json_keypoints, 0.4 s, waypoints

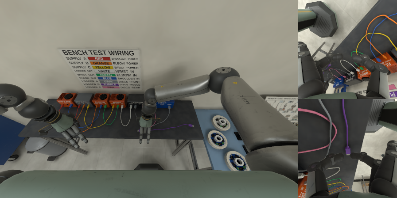R 404 39 44, -7 16 -98, -100 -8 5, 14, tips 0 -17 129, 23 98 133, 0 14 130, -23 98 133. L 347 390 163, 5 -17 -98, 82 56 -6, 19, tips 0 19 129, 23 -101 131, 0 -17 130, -23 -102 129. Base. Head 0 51. Camera 130 3 702, 63 0 -78, 0 -100 0
{"right": {"points": [411.7, 19.8, 162.4, 420.7, 40.6, 43.4, 387.0, 37.9, 45.2], "thumb": [0.0, -17.0, 128.8], "index": [23.0, 97.9, 133.2], "middle": [0.0, 14.5, 130.4], "ring": [-23.0, 97.5, 133.2]}, "left": {"points": [341.0, 410.3, 280.6, 363.1, 400.5, 161.5, 331.3, 378.7, 163.7], "thumb": [0.0, 19.0, 128.8], "index": [23.0, -100.7, 130.9], "middle": [0.0, -17.3, 130.5], "ring": [-23.0, -102.2, 129.1]}, "base": [0.0, 0.0, 0.000], "head": [0.002, 0.890]}

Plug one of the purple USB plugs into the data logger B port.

{"right": {"points": [408.3, 19.3, 162.2, 420.5, 40.3, 42.9, 380.2, 37.1, 45.1], "thumb": [0.0, -21.0, 129.0], "index": [23.0, 102.8, 128.7], "middle": [0.0, 17.7, 130.7], "ring": [-23.0, 102.5, 128.7]}, "left": {"points": [341.0, 410.2, 280.7, 363.3, 400.5, 161.6, 331.1, 378.5, 163.7], "thumb": [0.0, 19.6, 129.3], "index": [23.0, -103.3, 128.4], "middle": [0.0, -17.1, 130.6], "ring": [-23.0, -102.3, 129.1]}, "base": [0.0, -0.1, 0.000], "head": [0.003, 0.888]}
